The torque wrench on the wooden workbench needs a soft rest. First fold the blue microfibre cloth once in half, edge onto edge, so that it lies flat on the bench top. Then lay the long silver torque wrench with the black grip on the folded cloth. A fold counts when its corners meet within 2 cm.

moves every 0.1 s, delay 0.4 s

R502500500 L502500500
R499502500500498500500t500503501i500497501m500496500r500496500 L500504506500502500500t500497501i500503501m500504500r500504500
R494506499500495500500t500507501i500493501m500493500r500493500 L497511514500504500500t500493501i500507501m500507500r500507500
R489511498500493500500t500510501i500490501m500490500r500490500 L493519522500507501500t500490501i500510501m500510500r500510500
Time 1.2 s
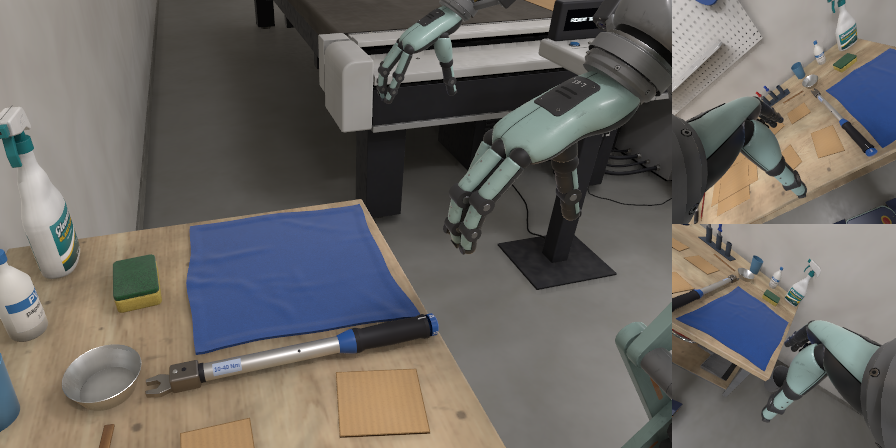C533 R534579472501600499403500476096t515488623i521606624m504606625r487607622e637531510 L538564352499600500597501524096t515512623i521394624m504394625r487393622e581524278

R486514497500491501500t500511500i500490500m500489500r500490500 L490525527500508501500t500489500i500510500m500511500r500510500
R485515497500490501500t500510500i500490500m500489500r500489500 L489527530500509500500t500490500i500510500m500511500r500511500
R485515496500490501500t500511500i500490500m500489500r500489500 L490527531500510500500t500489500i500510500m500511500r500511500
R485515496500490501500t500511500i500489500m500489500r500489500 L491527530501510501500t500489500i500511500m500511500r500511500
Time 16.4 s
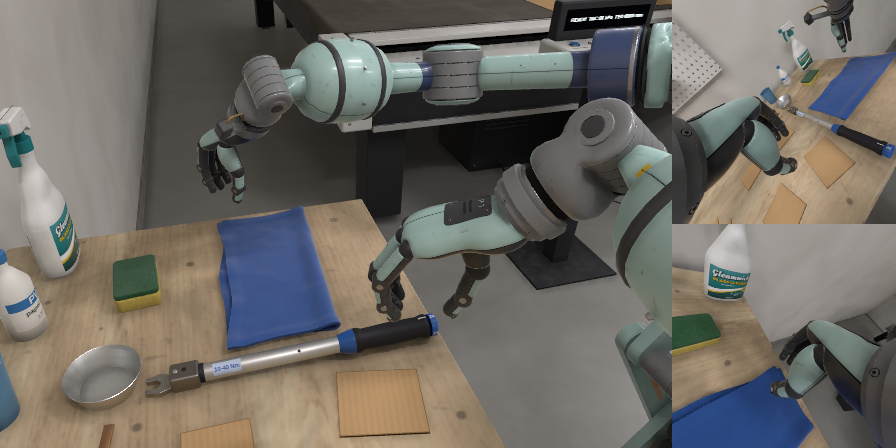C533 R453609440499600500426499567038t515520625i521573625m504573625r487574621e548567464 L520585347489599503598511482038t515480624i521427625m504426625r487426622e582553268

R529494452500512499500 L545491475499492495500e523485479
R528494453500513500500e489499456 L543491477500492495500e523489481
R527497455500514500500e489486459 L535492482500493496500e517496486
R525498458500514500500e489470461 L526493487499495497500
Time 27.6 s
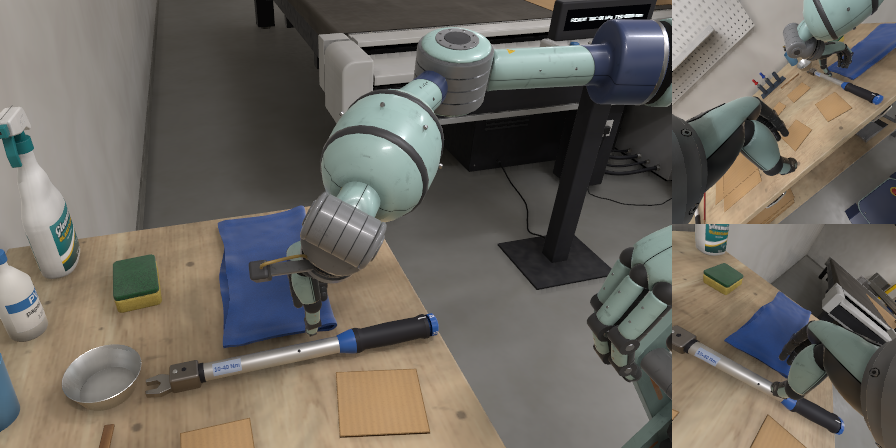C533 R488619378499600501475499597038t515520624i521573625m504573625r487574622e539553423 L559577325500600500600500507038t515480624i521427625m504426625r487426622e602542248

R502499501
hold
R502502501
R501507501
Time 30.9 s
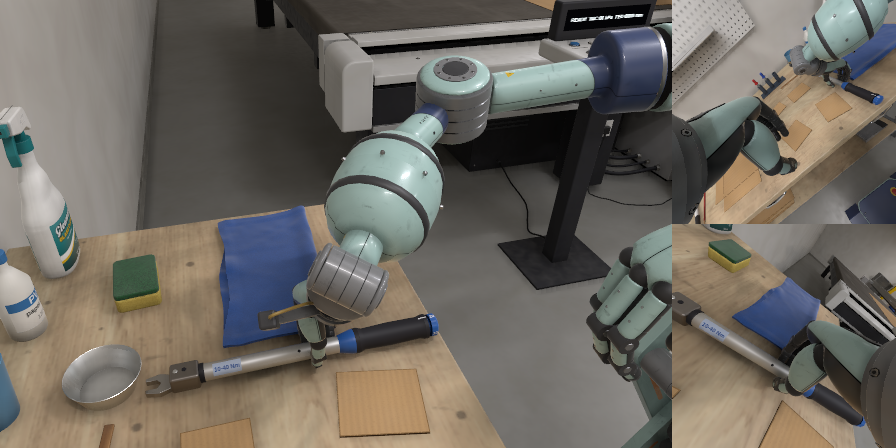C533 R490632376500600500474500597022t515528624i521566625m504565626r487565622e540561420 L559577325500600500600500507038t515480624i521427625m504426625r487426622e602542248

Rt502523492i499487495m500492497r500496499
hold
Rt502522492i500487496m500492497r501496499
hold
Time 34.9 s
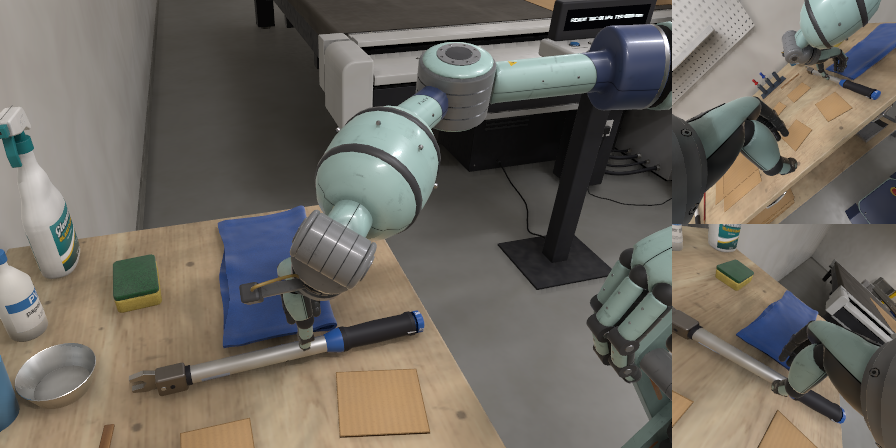C533 R486622375500600500472500596033t515523625i521571625m504571626r487571621e539556419 L559577325500600500600500507038t515480624i521427625m504426625r487426622e602542248

R503510501e503511486
hold
hold
R502500501
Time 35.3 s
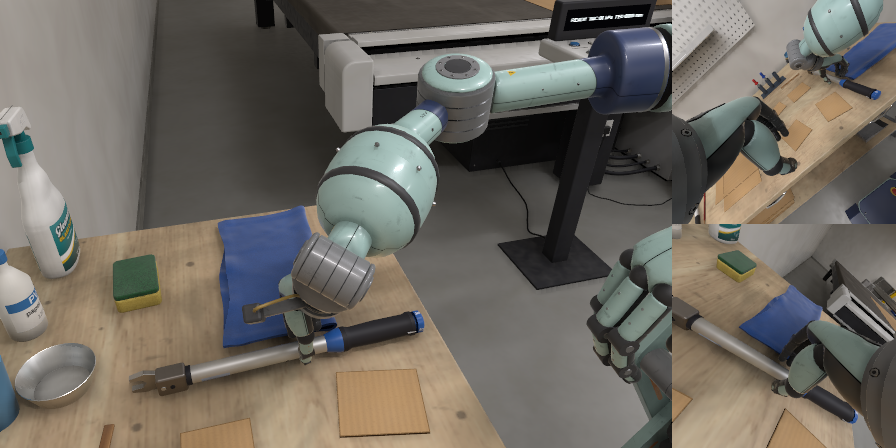C533 R486630376500600500472500596033t515523625i521571625m504571626r487571621e540560418 L559577325500600500600500507038t515480624i521427625m504426625r487426622e602542248

hold
hold
Rt500503500i500499500m500498500r500499500
Rt500507500i500495500m500495500r500496500
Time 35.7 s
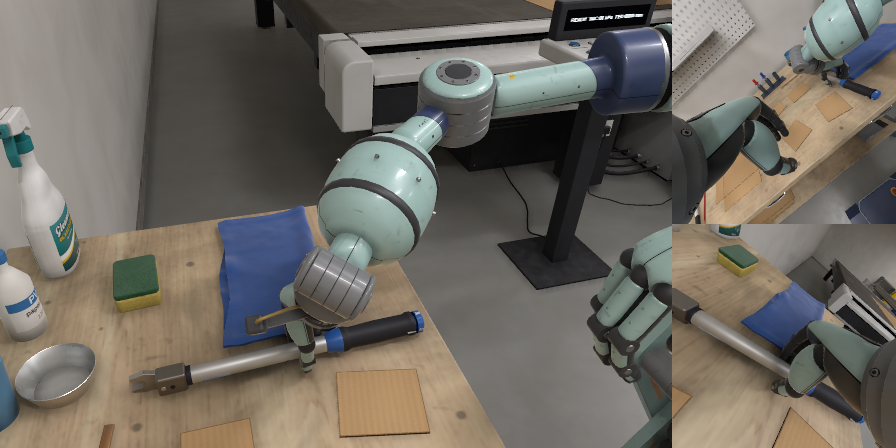C533 R486633376500600500472500596033t515523625i521571625m504571626r487571621e540561418 L559577325500600500600500507038t515480624i521427625m504426625r487426622e602542248

Rm500495500
Rt500506500i500495500m500494500r500496500
Rt500505500i500495500m500494500r500496500
Rt500505500i500499500m500499500r500495500
Rt500505500i500501500m500501499r500495500
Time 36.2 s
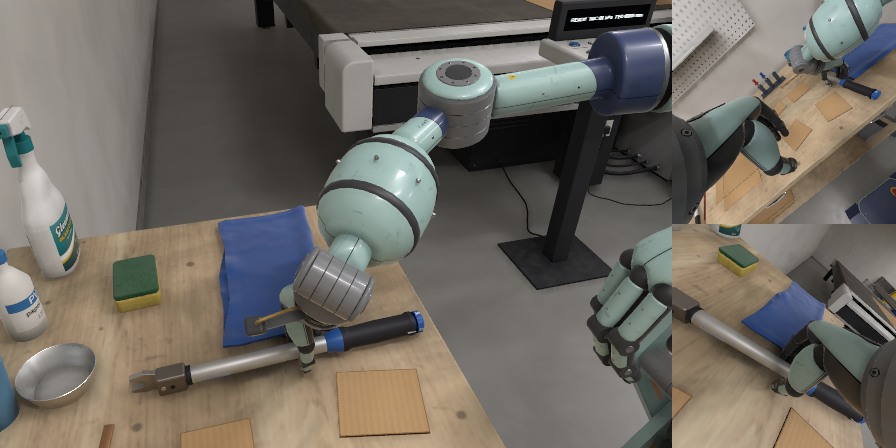C533 R486633375500600500472500596029t515526625i521569625m504569626r487570621e540561418 L559577325500600500600500507038t515480624i521427625m504426625r487426622e602542248

Rt501508498i500496499m500496499r500499500
R503499500t502519492i500488496m500491497r501497499
Rt503530486i499481494m501487496r501494498
Rt504532485i499481493m501488495
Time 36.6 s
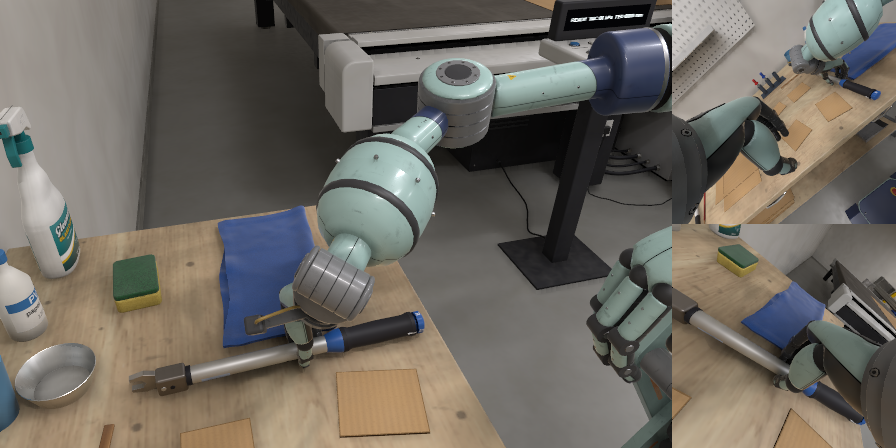C533 R486633376500600500472500596018t515531625i521565626m504564626r487565622e540561418 L559577325500600500600500507038t515480624i521427625m504426625r487426622e602542248

hold
hold
hold
hold
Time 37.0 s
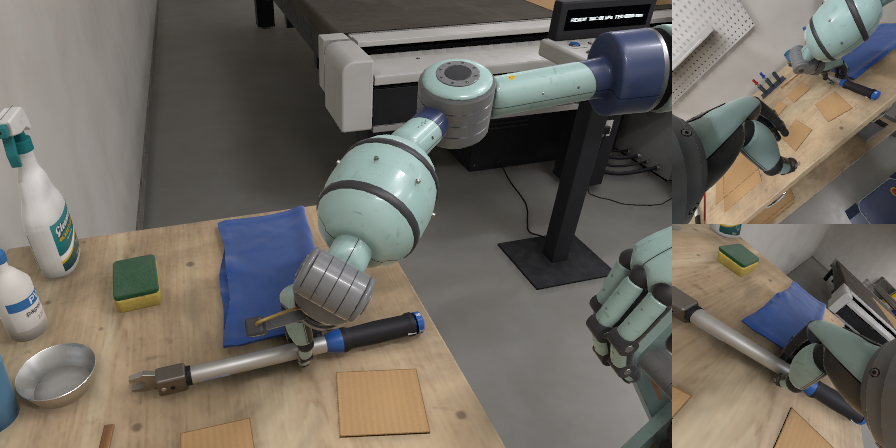C533 R486633376500600500471500596014t515534624i521563625m504563626r488565622e540561418 L558577325500600500600500507038t515480624i521427625m504426625r487426622e602542248

R502496501
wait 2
R503493501
R503490501
R503486501
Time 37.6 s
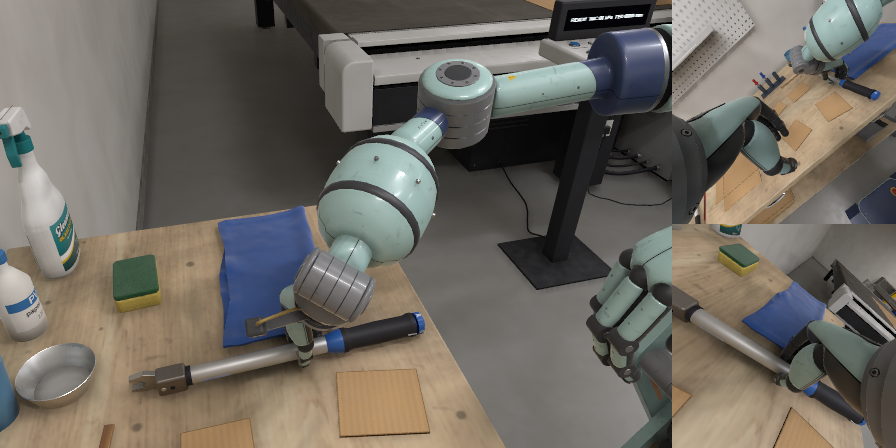C533 R486633375501600500471500596014t516534624i521563625m504563626r488564622e540561418 L558577325500600500600500507038t515480624i521427625m504426625r487426622e602542248

R504484500
R503480500t501531486r500496499
R503480501
R503486501
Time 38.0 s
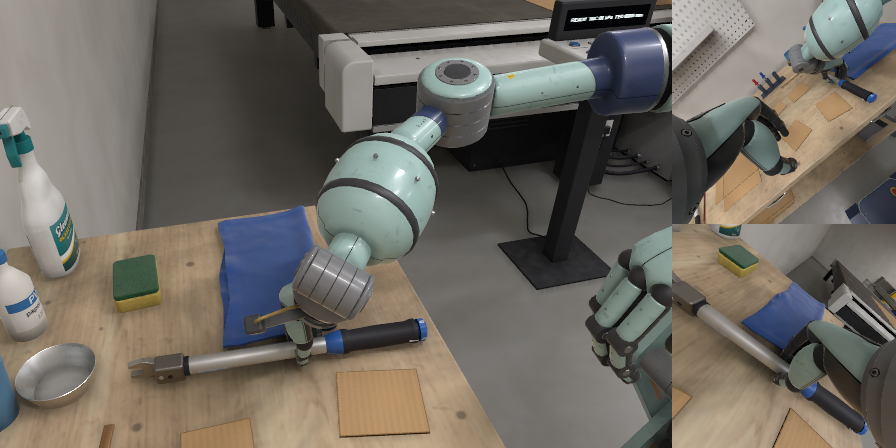C533 R485632376500600500472500596013t517534624i521563625m504562625r488563621e540560418 L558577325500600500600500507038t515480624i521427625m504426625r487426622e602542248

R503494501
hold
Rt500531485r501496498
hold
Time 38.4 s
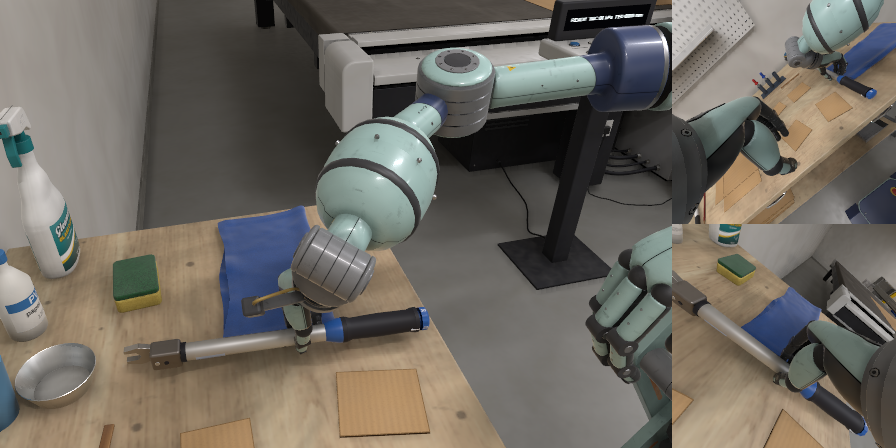C533 R486626375500600500472500596013t517534624i521563625m504562625r488562621e540557419 L558577325500600500600500507038t515480624i521427625m504426625r487426622e602542248

hold
R504497501
hold
hold
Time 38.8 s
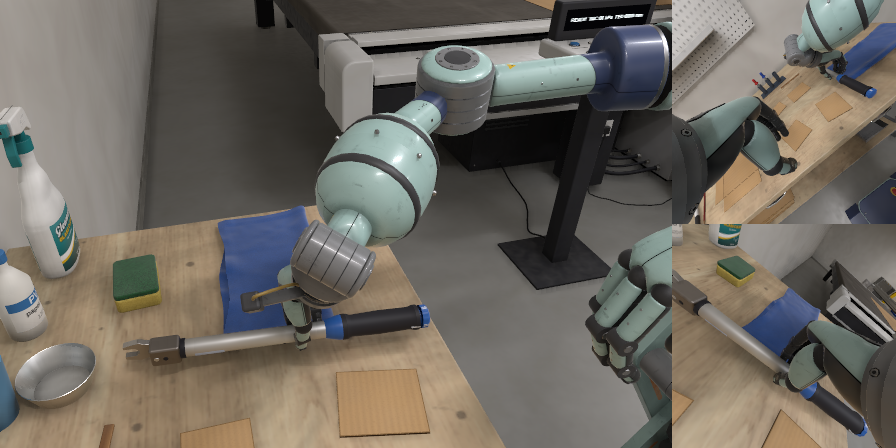C533 R486625375500600500472500596013t517534624i521563625m504562625r488562621e539557419 L558577325500600500600500507038t515480624i521427625m504426625r487426622e602542248

hold
R501488506500497500500t499530485r500497499
R499479512500493500500
R497475519500490501500
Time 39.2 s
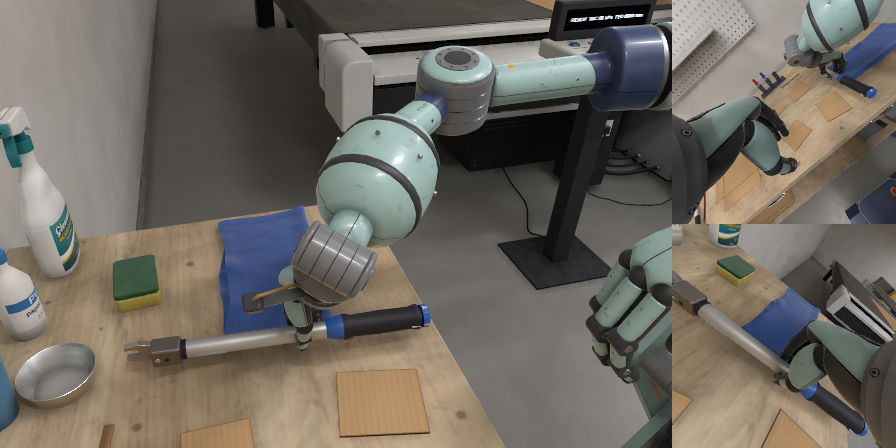C533 R486625375500600500472500596013t517534624i521563625m504562625r488562621e539557419 L558577325500600500600500507038t515480624i521427625m504426625r487426622e602542248

R496478522500487500500
R496484520500485500500e500492517
R497489516500484500500e501492515
R498493515500482500500
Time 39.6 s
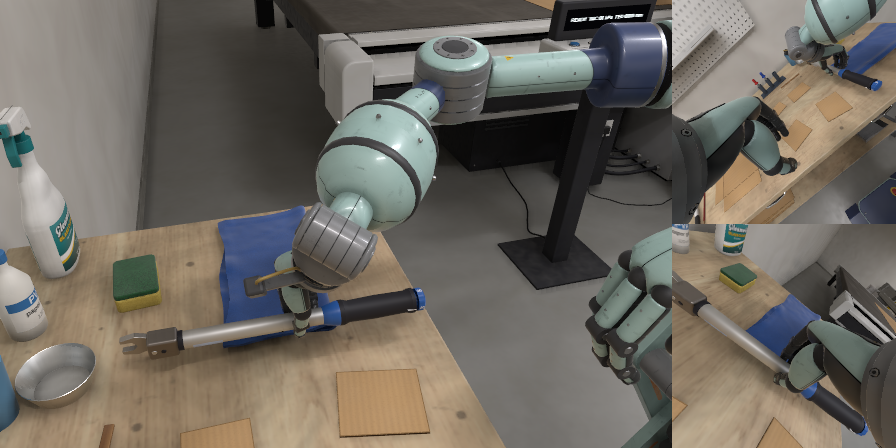C533 R485621379500600500465500594013t516534624i521563625m504562625r488563621e539555423 L558577325500600500600500507038t515480624i521427625m504426625r487426622e602542248

R497493517500482500500
R496494519501483500500
R496495520501483500500
R496495520500482500500t499530486r500495498
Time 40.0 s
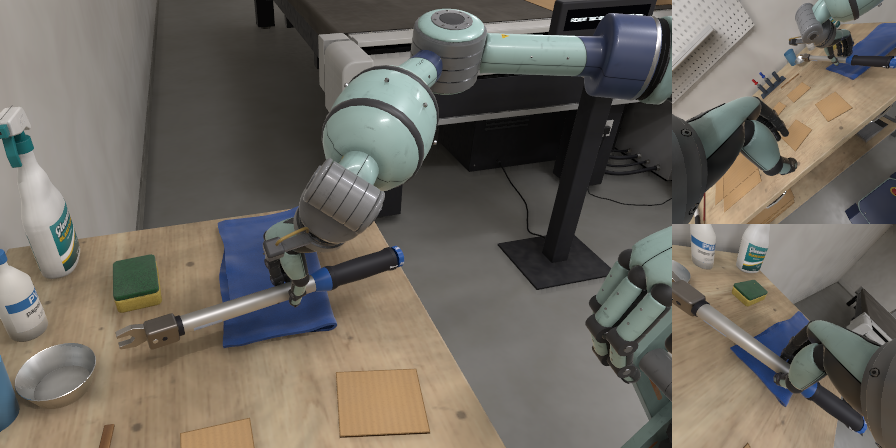C533 R482616387500600500444500583013t516534624i521563625m504562625r488563621e539549435 L558577325500600500600500507038t515480624i521427625m504426625r487426622e602542248

R496495519500482500500
R496495519500483500500e505501517
R496496519500483500500e506501517
R496497520500483500500e506502516
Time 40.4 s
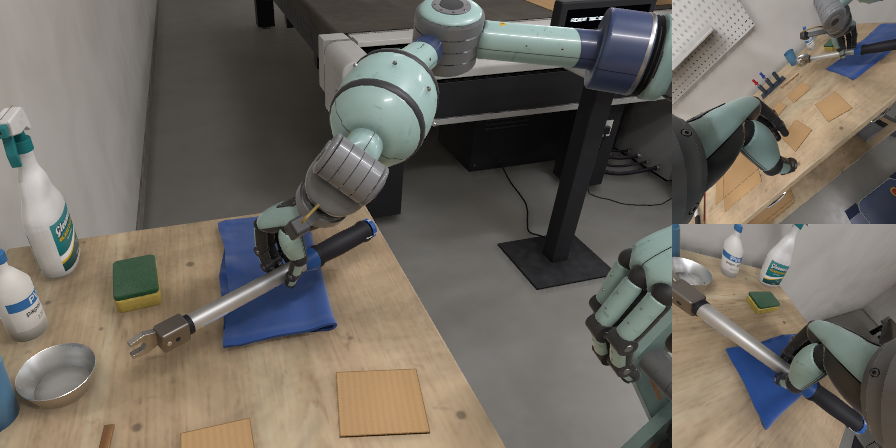C533 R479616395500600500424500565013t516534624i521563625m504562625r488563621e542547448 L558577325500600500600500507038t515480624i521427625m504426625r487426622e602542248

R496498521500482500500e507505517
R495498523500482500500e508504517
R495499524500483500500e507504514
R495500525500483500500
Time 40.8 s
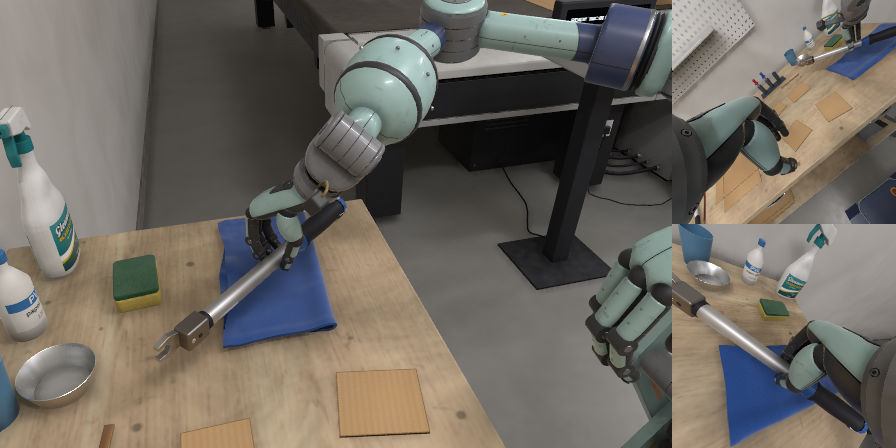C533 R476615403500600500410500543013t516534624i521563625m504562625r487563621e546546460 L558577325500600500600500507038t515480624i521427625m504426625r487426622e602542248

R494501525500483500500
R495503525500482500500
R495503524500482500500
R495503523500483500500
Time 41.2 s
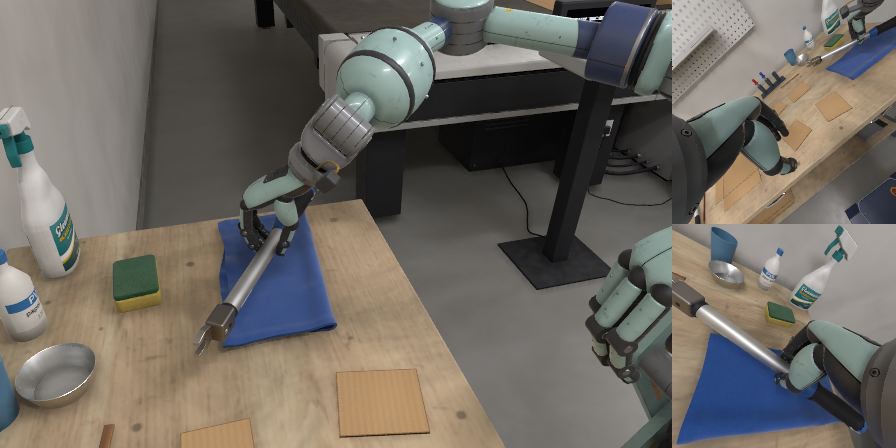C533 R473616412500600500402500518013t516534624i521563625m504562625r487563621e551547471 L558577325500600500600500507038t515480624i521427625m504426625r487426622e602542248

R496504520500483500500
R497510518500486501500
R498517515500491501500e493511491
R500518509500496500500e490509488
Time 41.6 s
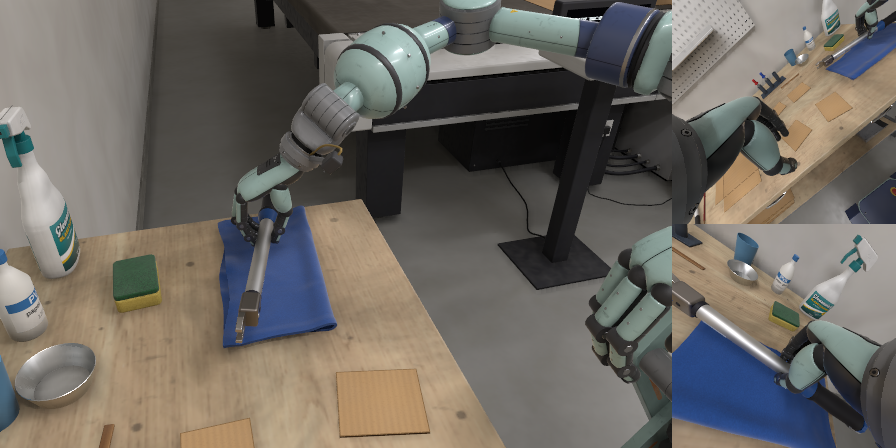C533 R470619423501600500400501491013t515534624i521563625m504562625r487563621e557550480 L558577325500600500600500507038t515480624i521427625m504426625r487426622e602542248

R502513502e490508487
R503509499e490507487
R503504499t498530486m500491496e490506487
Re491503488
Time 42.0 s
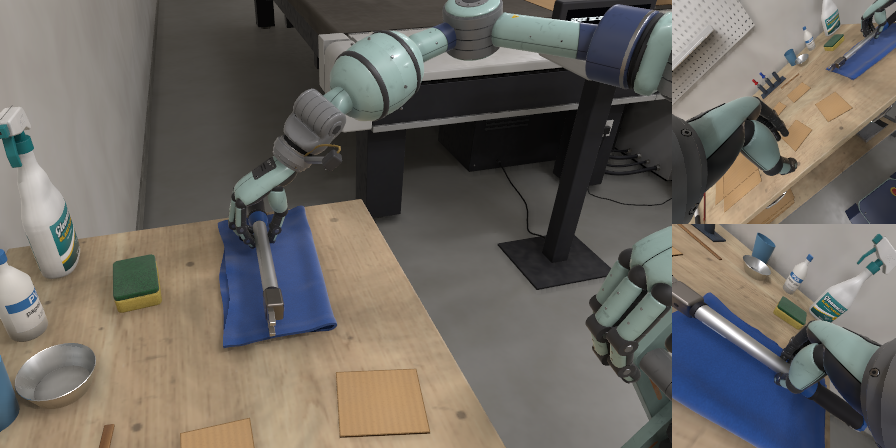C533 R467627431500600500404500473013t515534624i521563625m504562625r487563621e559553483 L558577325500600500600500507038t515480624i521427625m504426625r487426622e602542248

R503497500
hold
hold
Rt504532485i500481493m501489495r501497499
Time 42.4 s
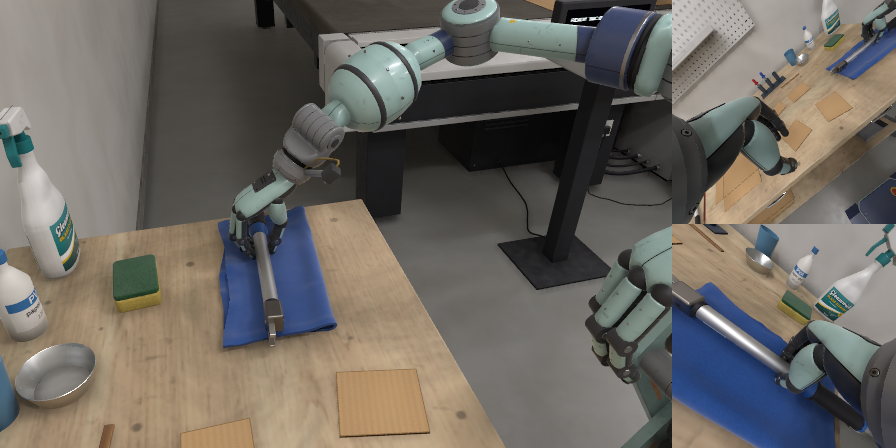C533 R467631430501600499404500473013t515534624i520563625m504562625r487563621e558555482 L558577325500600500600500507038t515480624i521427625m504426625r487426622e602542248

hold
hold
R503497500
R503498500
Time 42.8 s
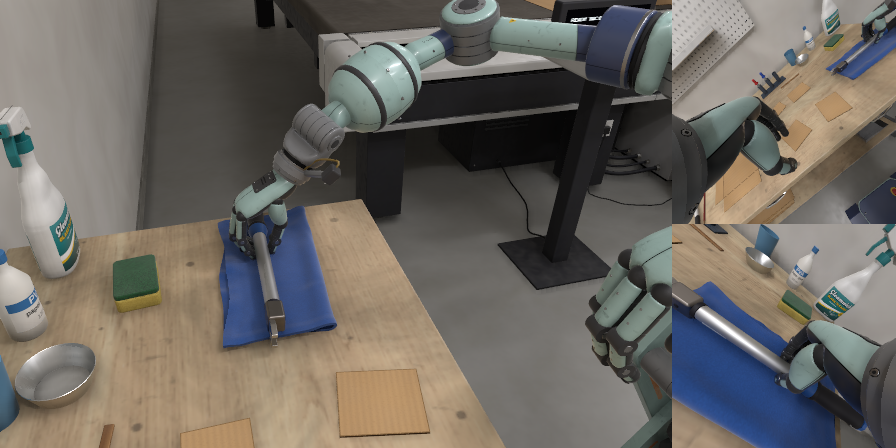C533 R467631430500600500404500473013t515534624i521563625m503562625r487563621e558554482 L558577325500600500600500507038t515480624i521427625m504426625r487426622e602542248

hold
R503498500
R504499500
hold
R503496500 L502499500
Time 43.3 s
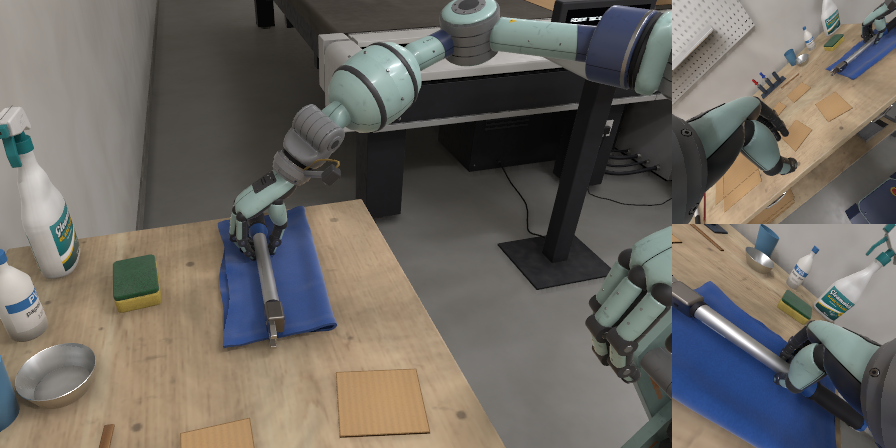C533 R467632430500600500404500473013t516534624i522563625m504562625r488563621e558555482 L558577325500600500600500507038t515480624i521427625m504426625r487426622e602542248

hold
hold
hold
hold
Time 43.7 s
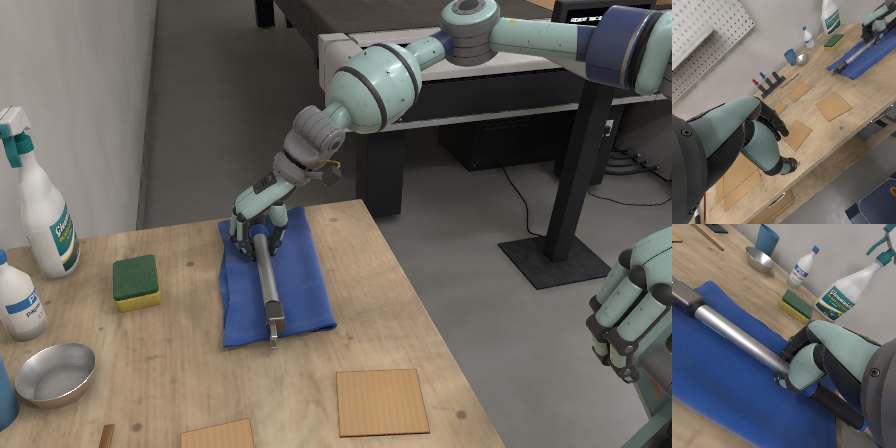C533 R467632430500600500404500473013t516534624i522563625m504562625r488563621e558555482 L558577325500600500600500507038t515480624i521427625m504426625r487426622e602542248

hold
R503499500t502527489i498485495m500493497r500500501
Rt500502501i499505503m500511502r499515503
Rt499469503i500532502m500532502r499534502
R503498500t499456500i500540499m500537501r500537500
Rt500457497i500539494m501532498
Rt500473494i500519495m500518497r501513497
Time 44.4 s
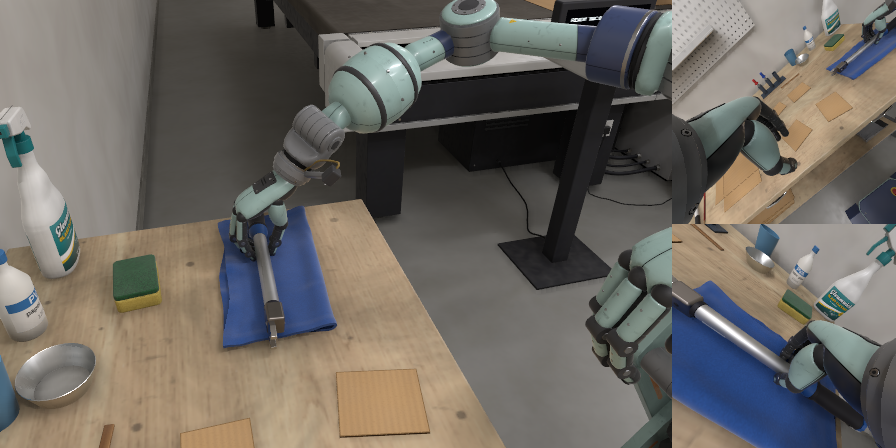C533 R467632430500600500404500473013t516534624i522563625m504562625r488564621e558555482 L558577325500600500600500507038t515480624i521427625m504426625r487426622e602542247

Rt500490497i500505498m500508498
Rt500497499i500498500r500503499
Ri500498501
hold
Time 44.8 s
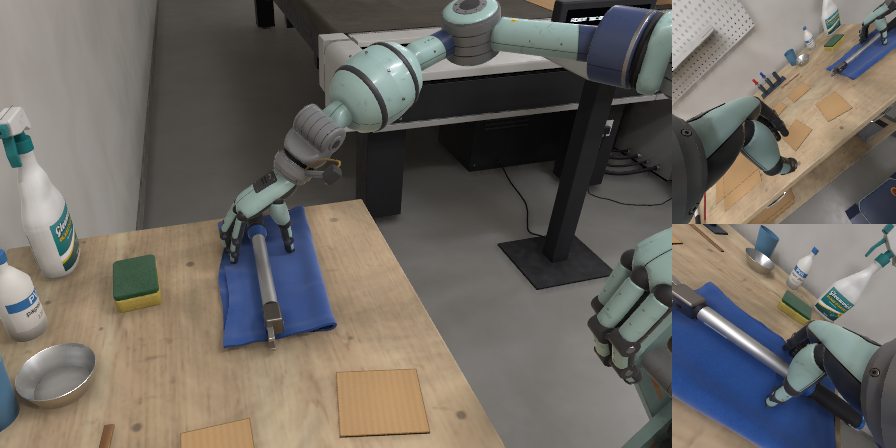C533 R467631430500600499404500473089t515497626i521602625m504599627r487601623e558555482 L559577325500600500600500507038t515480624i521427625m504426625r487426622e602542247

Rt500501500
hold
hold
hold
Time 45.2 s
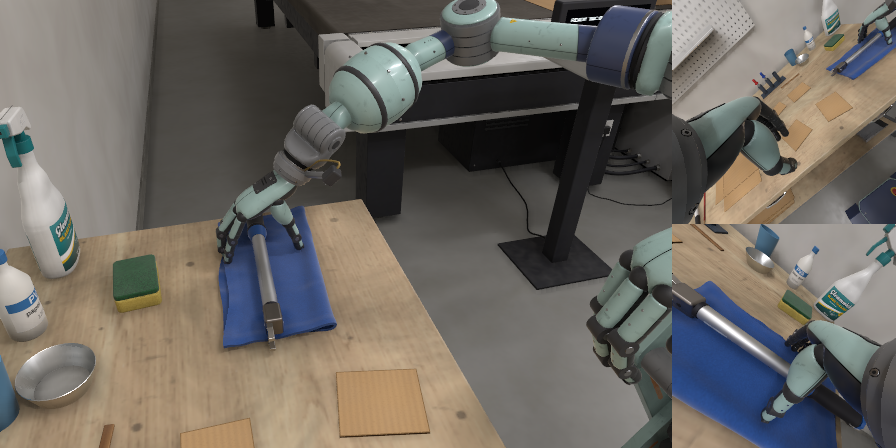C533 R467632430500600500404500473096t515487622i521606624m504607625r488607621e558555482 L559577325500600500600500507038t515480624i521427625m504426625r487426622e602542247

hold
hold
hold
hold
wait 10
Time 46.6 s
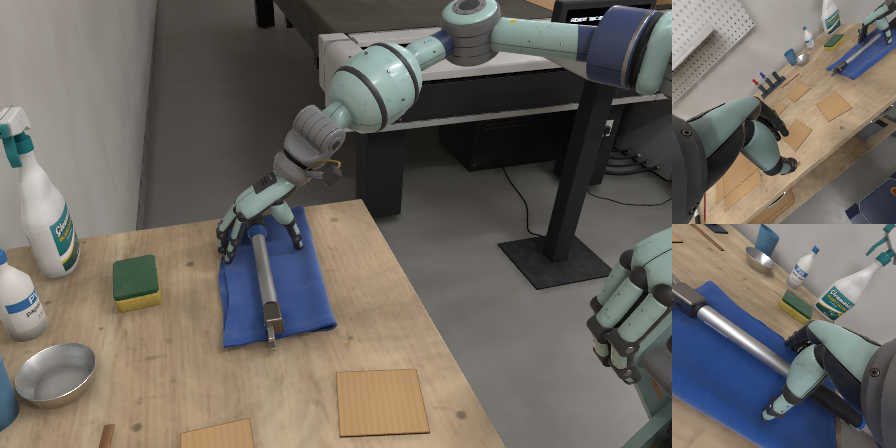C533 R467632430500600500404500473096t515488623i521606624m504607625r488607621e558555482 L558577325500600500600500507038t515480624i521427625m504426625r487426622e602542247

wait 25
R502498500
R502494500
R503487500
R503478500
R502467499
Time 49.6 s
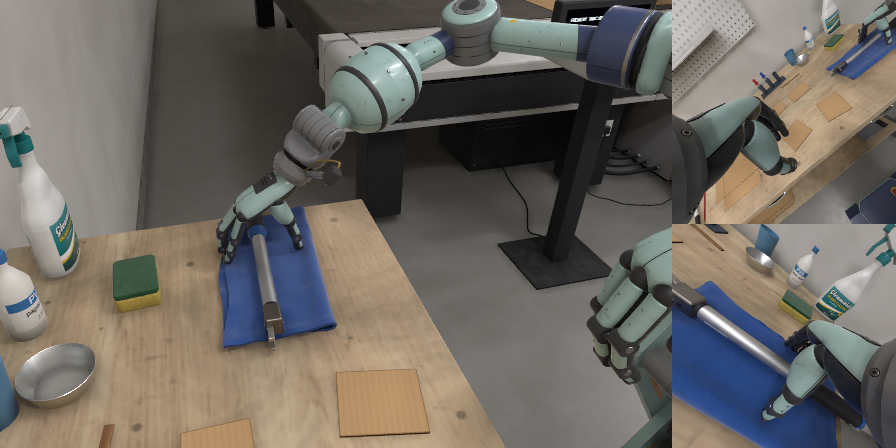C533 R467632430500600500404500473096t515488623i521606624m504607625r488607621e558555482 L558577325500600500600500507038t515480624i521427625m504426625r487426622e602542247

R499461494500500501500
R494461483500500503500
R487467472499501505500e480489473
R482476464499501507500
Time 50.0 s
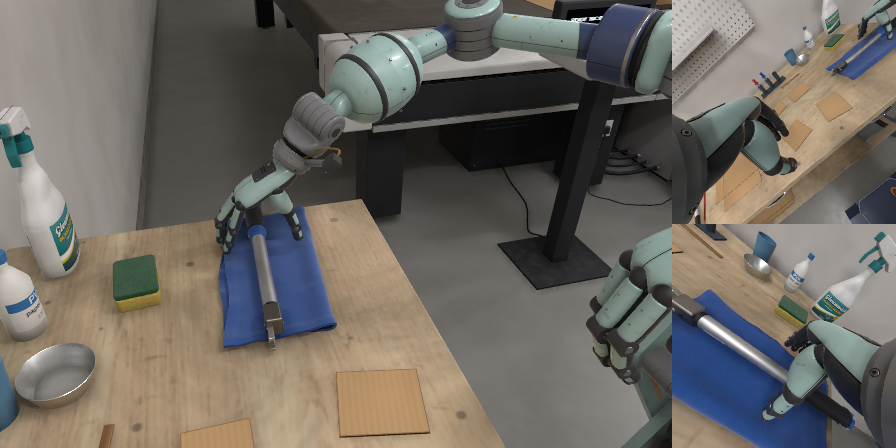C533 R467625430500600500404500473096t515488623i521606624m504607625r488607621e559553483 L558577325500600500600500507038t515480624i521427625m504426625r487426622e602542247

R480483460499501508500
R480486459498502507500
R479486459498502508500
R480487459498502508500
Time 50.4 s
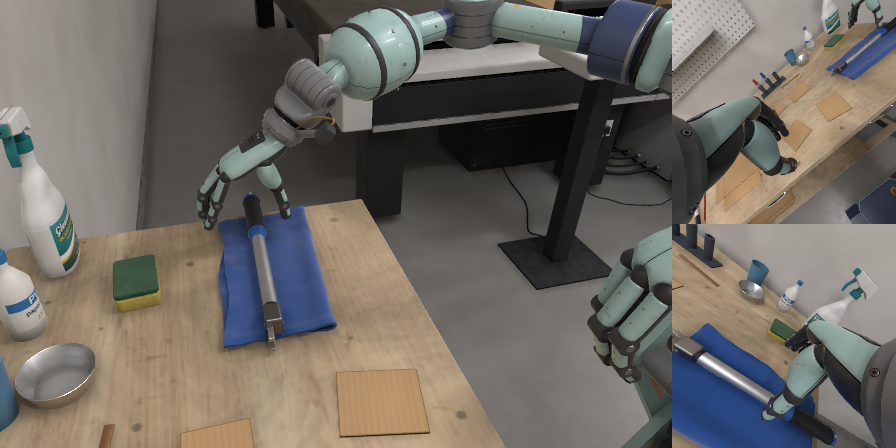C533 R462610422495600499404494474096t515488623i521606624m504607625r488607621e557548481 L559577325500600500600500507038t515480624i521427625m504426625r487426622e602542247

R480490459498502508500
R480493458499501508500e480506447
R480496458499501507500
R479497458499501507500
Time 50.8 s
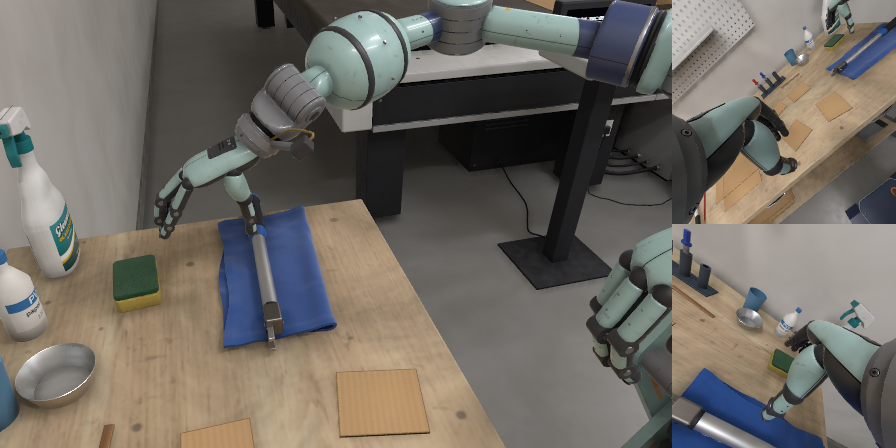C533 R452604403483599497404483476096t515488623i521606624m504607625r488607621e549546468 L558577325500600500600500507038t515480624i521427625m504426625r487426622e602542247

R481499459499501507500 L502499501
R482501461499501507500
R485502465499501506500
R490502472499501504500
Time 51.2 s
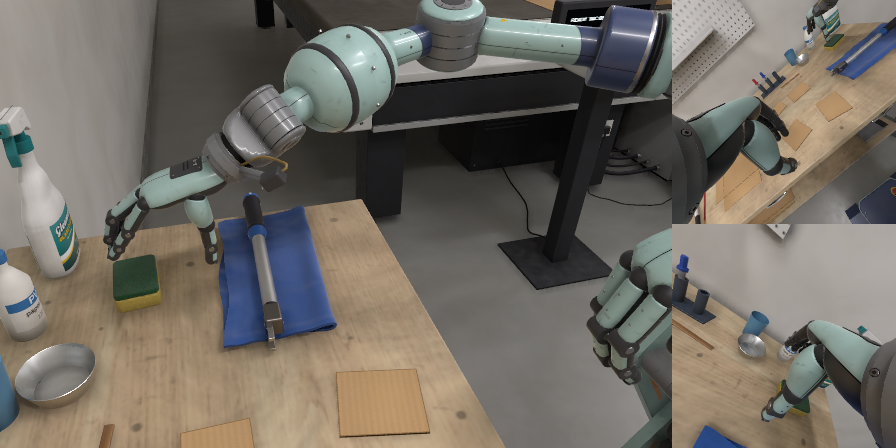C533 R441601385474596495406473479096t515488623i521606624m504607625r488607621e542547451 L558577325500600500600500507038t515480624i521427625m504426625r487426622e602542247

R496500482499501503500
R502500494
hold
R508499503500500501500
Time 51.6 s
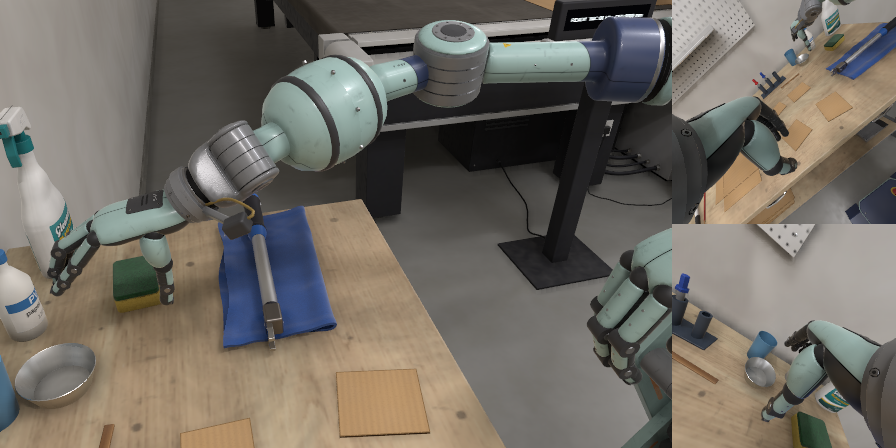C533 R432602368466594494408465481096t515488623i521606624m504607625r488607621e539552429 L559577325500600500600500507038t515480624i521427625m504426625r487426622e602542247

hold
hold
hold
hold
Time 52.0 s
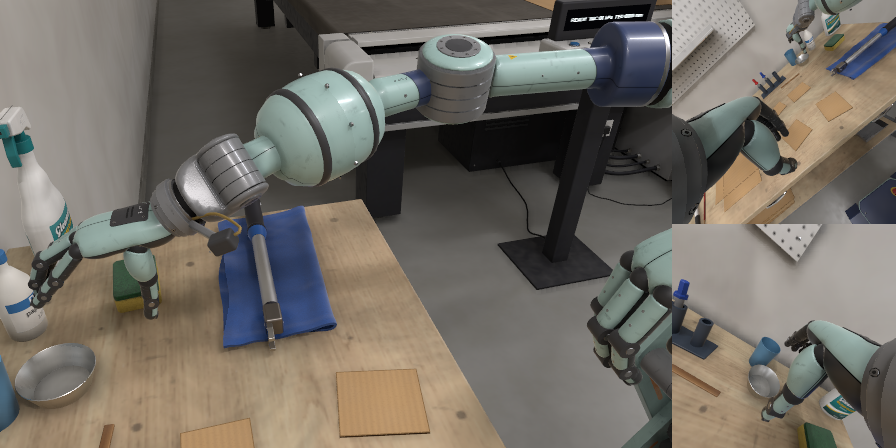C533 R429602365464593493409463482096t515488623i521606624m504607625r488607621e539554421 L559577325500600500600500507038t515480624i521427625m504426625r487426622e602542247

hold
hold
hold
hold
hold
